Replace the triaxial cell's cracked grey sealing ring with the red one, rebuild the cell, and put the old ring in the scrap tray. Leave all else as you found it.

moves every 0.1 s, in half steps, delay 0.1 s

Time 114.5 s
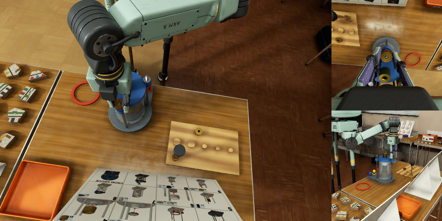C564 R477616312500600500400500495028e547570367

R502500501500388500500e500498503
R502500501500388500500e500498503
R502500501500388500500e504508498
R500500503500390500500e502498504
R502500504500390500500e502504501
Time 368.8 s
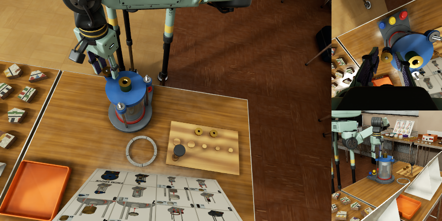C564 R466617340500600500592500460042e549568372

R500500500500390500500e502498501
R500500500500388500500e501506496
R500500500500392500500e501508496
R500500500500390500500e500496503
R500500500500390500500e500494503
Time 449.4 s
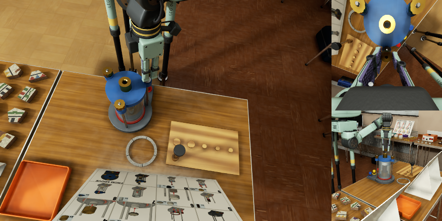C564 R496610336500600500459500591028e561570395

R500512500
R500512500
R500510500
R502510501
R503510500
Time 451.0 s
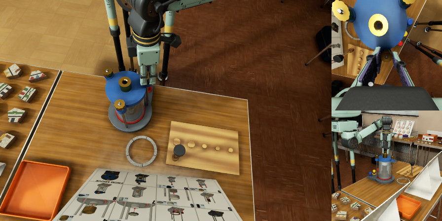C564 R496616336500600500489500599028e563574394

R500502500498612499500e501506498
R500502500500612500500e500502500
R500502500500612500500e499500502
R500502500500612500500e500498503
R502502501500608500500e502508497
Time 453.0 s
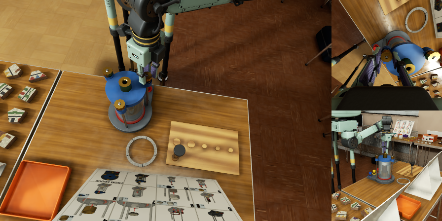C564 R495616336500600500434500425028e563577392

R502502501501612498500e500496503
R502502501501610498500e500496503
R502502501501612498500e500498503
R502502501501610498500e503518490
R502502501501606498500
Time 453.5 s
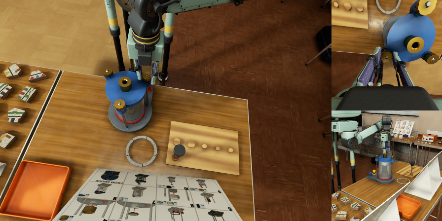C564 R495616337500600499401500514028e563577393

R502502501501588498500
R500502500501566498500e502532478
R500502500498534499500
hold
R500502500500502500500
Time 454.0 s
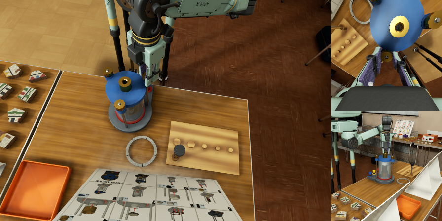C564 R496616337500600500431500573028e564585388

hold
hold
R500502500500500500514
R502500501500496500500
R502500501500476500500
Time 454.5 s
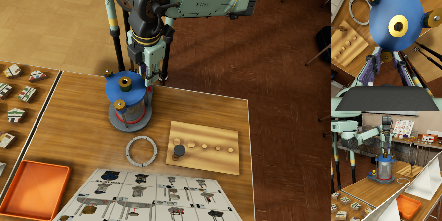C564 R496616337500600500433500575030e564585388

R500498500500452500500
R498500499500426500500e495456522
R500500500500402500500
R500498500500394500500
R500498500500390500500e487438536
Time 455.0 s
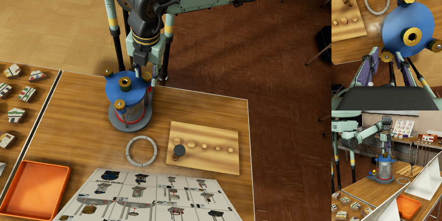C564 R496616337500600500403500524042e563577392

R500500500500388500500e489454527
R502500501500388500500e494472518
R500500500499390502500e501496506
R500500500499390502500e503506500
R500500500500388500500e501506498
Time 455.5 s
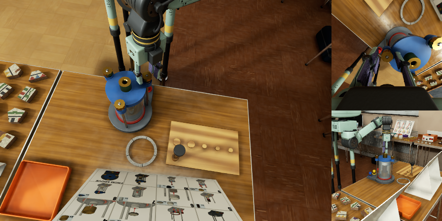C564 R496616337500600500421500439042e561568397

R500500500500392500500e500502500
R500500500500390500500e500500500
R500500500500392500500e500498503
R500500500500392500500e500500503
R500500500500390500500e502500501
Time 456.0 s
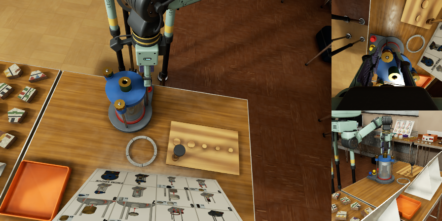C564 R496616337500600500518500402042e561568397

R500500500500390500500e502498501
R500500500500392500500e502500501
R500500500498390499500e502508497
R500500500498388499500e500500503
R500500500500388500500e500496503
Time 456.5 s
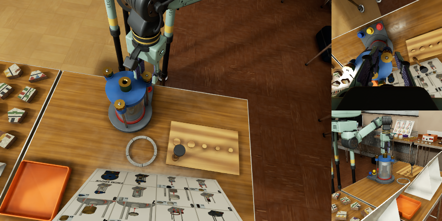C564 R496616337501600500592499462042e561569397

R500500500500390500500e501504498
R501500498500388500500e502498501
R500502500499392502500e499496504
R500500500499390502500e503502500
R500500500500390500500e504510495
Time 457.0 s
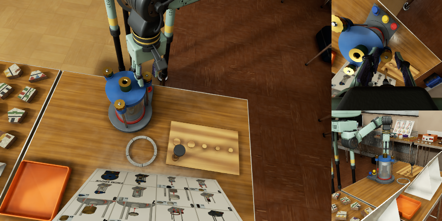C564 R496616337500600499583500556042e561568398

R500500500500390500500e499498502
R502500501500390500500e499498502
R502500501500388500500e501502498
R500500500500394500500e501502498
R500500500500414500500e499498502
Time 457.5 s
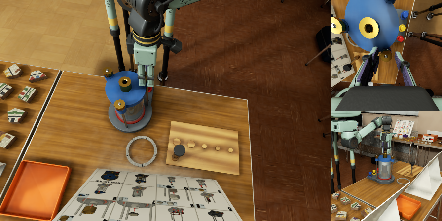C564 R496616337500600500498500600042e561568398

R500500500500436500500
R498500499500466500500
R500500500500486500500
hold
R500500500500500500478
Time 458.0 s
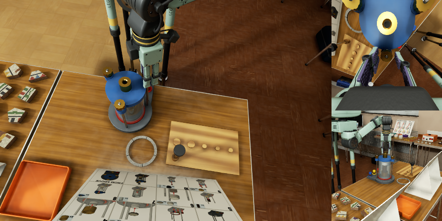C564 R496616337501600500459500591042e560566399

hold
hold
hold
hold
hold
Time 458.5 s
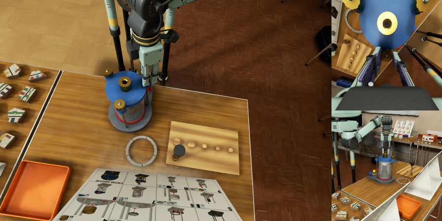C564 R496616337501600500459500591028e560566399

hold
hold
R500500500500502500490
hold
hold
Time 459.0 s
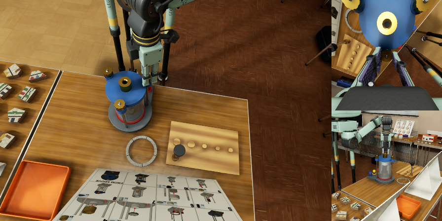C564 R496616337501600500459500591028e560566399

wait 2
R500500500500522500500
R500500500500548500500
R500500500500576500500e516550474
R500500500500596500500
R500500500502608501500e508534481
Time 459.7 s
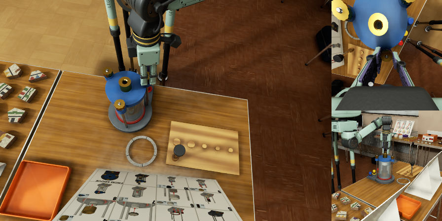C564 R496616336501600499489501599028e562571396

R499500502502610501500e502514491
R499500502500612500500e501506496
R499502502501612498500e500502497
R498500503501610498500e500498500
R499500504501612498500e499498502
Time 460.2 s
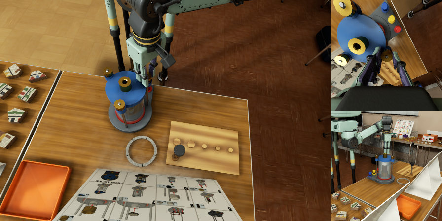C564 R496616336500600499576500565028e563577393

R499500504501610498500e500498503
R499502504501612498500e501504496
R499502504501608498500e501500498
R500500503501612498500e498492503
R502500504501610498500e498498499
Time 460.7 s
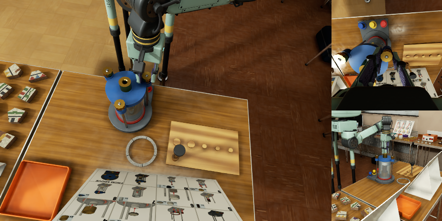C564 R496616336500600499595500470028e563577392

R502500504501612498500e499498502
R502500504501612498500e500502497
R502500504500610497500e498500499
R502500504500610497500e498490503
R502500504500610497500e499496502
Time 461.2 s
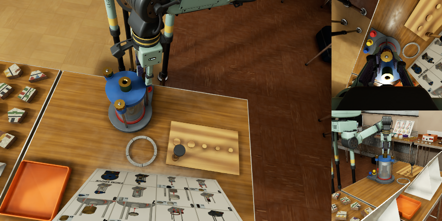C564 R495616336499600499527500404028e563578392

R503500502500610497500e500500500
R503500502500612497500e498492503
R503500502501608498500e499496502
R502500501501612498500e500500500
R503500500500610497500e500500500
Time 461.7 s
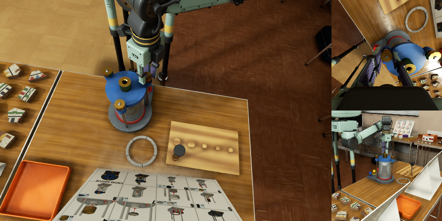C564 R495616337500600500434500425028e563577393

R503500500498610499500e499498502
R503500500501610498500e500496503
R503500500501610498500e499494502
R502500501498612499500e501506496
R500500500498606499500
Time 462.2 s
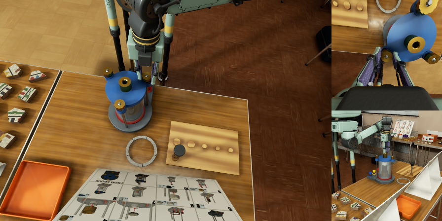C564 R496617337500600500401500514028e563577393

R500500500500588500500e503536477
R500500500500564500500
R500500500500536500500
hold
hold
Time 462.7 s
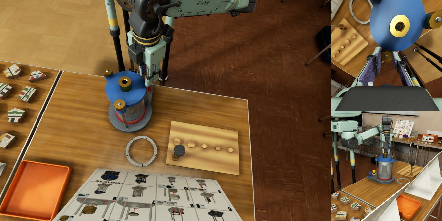C564 R496617337500600500432500574028e564584389

hold
R500500500500500500515
hold
hold
hold
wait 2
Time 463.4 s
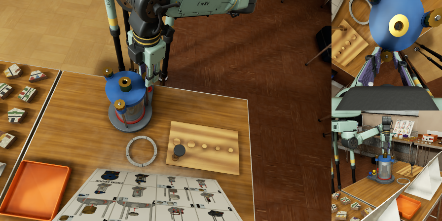C564 R496617337500600500433500574035e564584389

hold
hold
R500500500500488500500
R500500500500466500500
R500500500500440500500
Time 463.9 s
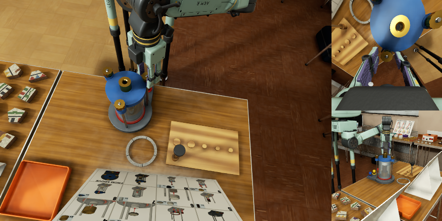C564 R496617337500600500431500572043e564584389

R500500500500414500500e493450528
R500500500500396500500
R500500500500390500500
R500500500500390500500
R500498500500390500500e492474517
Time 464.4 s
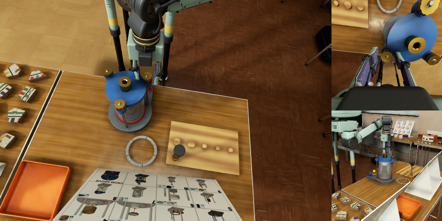C564 R496617337500600500400500493043e562572395

R500498500499392502500e500500503
R500500500499392502500e503504500
R500500500500390500500e500498500
R500500500500390500500e500502497
R500500500500390500500e500500500
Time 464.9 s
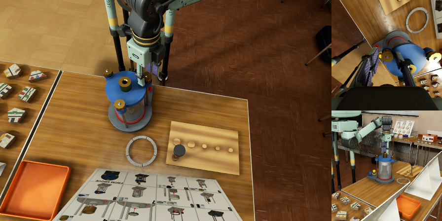C564 R496617337500600500451500413043e561568398

R500500500500390500500e499496502
R500500500500390500500e500502500
R500500500500390500500e504510495
R500500500500392500500e500498503
R498500499500392500500e499496502
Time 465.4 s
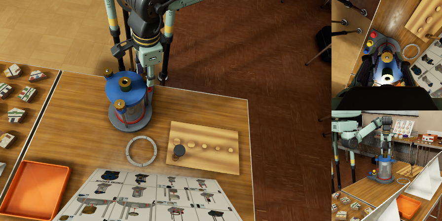C564 R496616337500600500547500412043e561569397

R500500500498390499500e501504498
R501500498498388499500e500498503
R500500500499392502500e500496503
R500500500499390502500e503504500
R502502501500390500500e502508497
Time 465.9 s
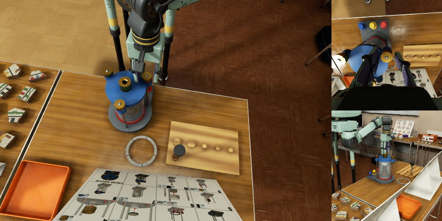C564 R496616336500600499599500490043e561568398

R500502500500388500500e500500500
R500500500500390500500e500498500
R499498502500388500500e500502500
R500500500500390500500e499500502
R500500500500390500500e499498502
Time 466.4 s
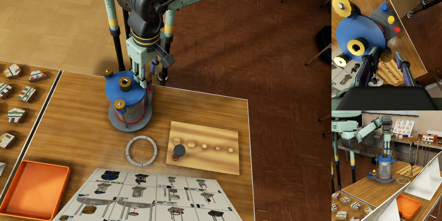C564 R496617337500600500562500578043e561569397

R500500500500390500500e502500501
R502500501499388502500e503502500
R500500500499402502500e502500501
R500500500500424500500e500500500
R500500500500450500500
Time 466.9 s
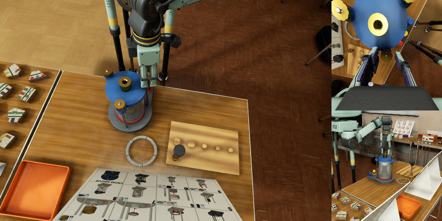C564 R496617337500600499474501597043e561568398

R500498500500476500500
hold
hold
R500500500500502500478
R500500500
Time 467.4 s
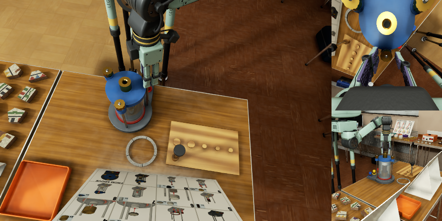C564 R496616337500600500459501591043e561567398

R500500500500500500500
hold
hold
hold
hold
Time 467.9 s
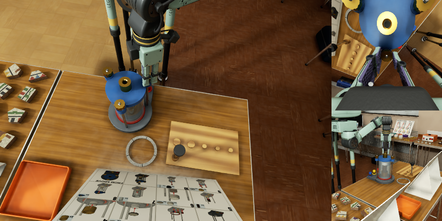C564 R496616337500600499459501591029e561567398

R500500500500500500490
hold
hold
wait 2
R499500502500522500500
R499500502500548500500e511532480
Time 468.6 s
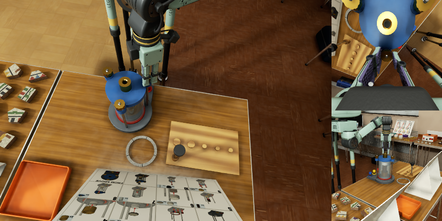C564 R496616337500600500459501591028e561567398

R499500502500576500500
R499502502500600500500
R499502502500608500500e505528484
R499500502500610500500e500506497
R499500502500612500500e500506497
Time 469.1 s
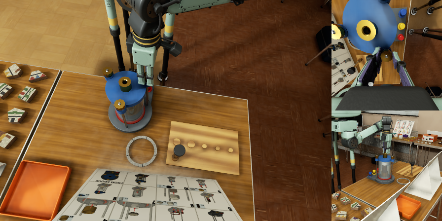C564 R496616336500600499526500596028e563576393

R499500502501614498500e500504497
R499500502502612501500e498494503
R500500503502610501500e500502500
R500500503500610500500e500502500
R500500503500614500500e499496504
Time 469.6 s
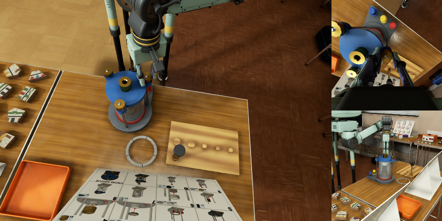C564 R496617336500600500592500540028e563576393

R499500504501614498500e500500500
R500500503501610498500e500500500
R500500503501612498500e501504496
R500500503501612498500e501502498
R502500504501612498500e499492504
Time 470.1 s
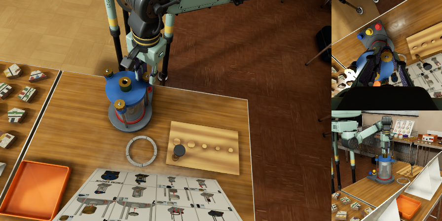C564 R496617336500600499577500436028e563577393

R502500504501612498500e500498503
R502500504501610498500e500502500
R502500504501610498500e500500500
R503500502501610498500e500498503
R503500502500610497500e500496503
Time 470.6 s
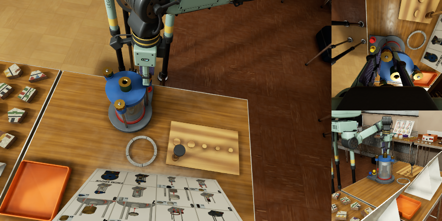C564 R495617336500600500488500401028e563577393

R503500502500612497500e500496503
R503500502501610498500e501504498
R504500501501610498500e500502500
R503502500501612498500e499494504
R503502500501610498500e500498500
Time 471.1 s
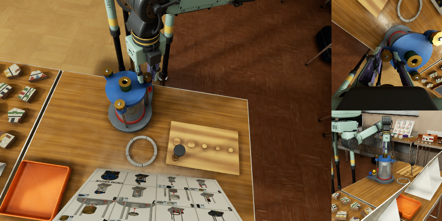C564 R495617337500600500410500456028e563577393

R503502500501612498500e502498501
R503502500498612499500e503512492
R502502501498608499500
R502502501498588499500
R502502501501566498500
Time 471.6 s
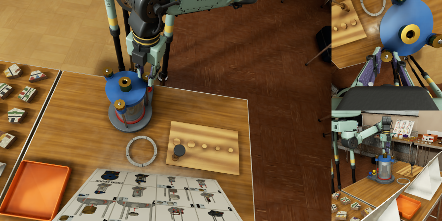C564 R496617337500600500414500550028e564580391

R502502501501538498500
hold
hold
R500502500500500500515
R500500500500500500514
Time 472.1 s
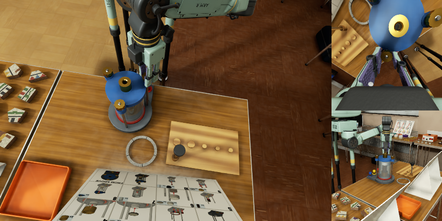C564 R496617337500600500433500574028e564585388

hold
hold
R500500500
hold
R500500500500496500500
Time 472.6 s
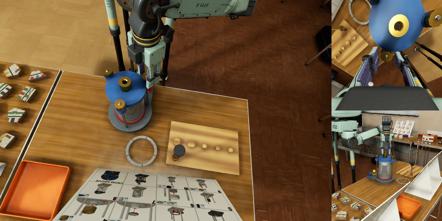C564 R496617337500600500433500574042e564585388

R500500500500476500500
R500500500500454500500e496470518
R500500500500424500500
R500500500500404500500
R500498500500392500500e491440534
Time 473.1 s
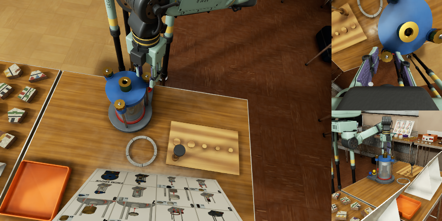C564 R496617337500600500409500542042e564580391

R500498500500390500500
R500500500499388502500e490456525
R500500500499388502500e496482515
R500500500500392500500e499498504
R502500501500388500500e500502500
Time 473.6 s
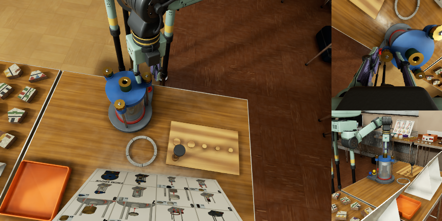C564 R496617337500600500415500447042e561568397

R500500500500390500500e502500501
R500500500500392500500e502500501
R500502500500390500500e500502500
R500500500500388500500e502500501
R500500500500390500500e502500501
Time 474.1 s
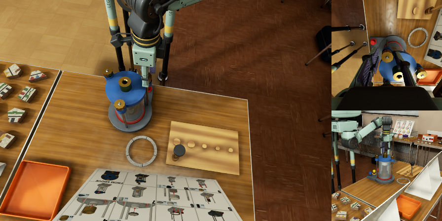C564 R496617337500600500498500400042e561568397

R500500500500388500500e502500501
R500502500500390500500e500500503
R500500500498390499500e500500500
R500500500498390499500e502508497
R500500500500390500500e500500500
